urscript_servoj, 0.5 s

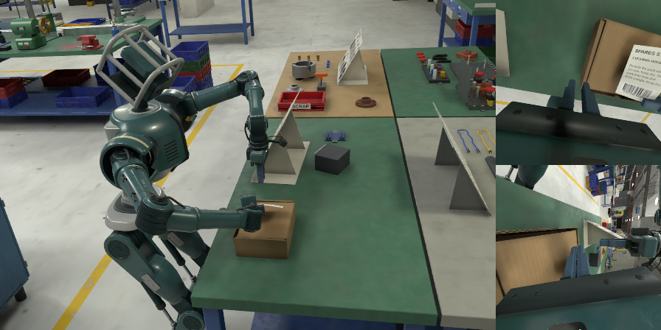R joints 90 58 -115 101 -16 53 -18, 396 -118 136, -20 90 -38, -16 35 92, 0. L joints 105 22 -104 104 -78 79 -102, 410 44 158, -1 0 -100, -2 -100 0, 14. Torso joints 372. Base. Camera 693 -1423 986, -19 87 -46, 98 18 -8
servoj([1.5761, 1.0121, -2.0071, 1.7694, -0.2733, 0.9288, -0.3228]) # right
rq_move(255) # right
servoj([1.8298, 0.3926, -1.8103, 1.8149, -1.3618, 1.3844, -1.7883]) # left
rq_move(224) # left
set_torso([0.372])
set_base([0.000, 0.000, 0.0000])

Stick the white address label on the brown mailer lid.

servoj([1.5677, 0.9792, -2.0358, 1.7611, -0.3210, 0.8707, -0.2926]) # right
servoj([1.7541, 0.1065, -1.7859, 1.4701, -1.3647, 1.3930, -1.8415]) # left
rq_move(255) # left
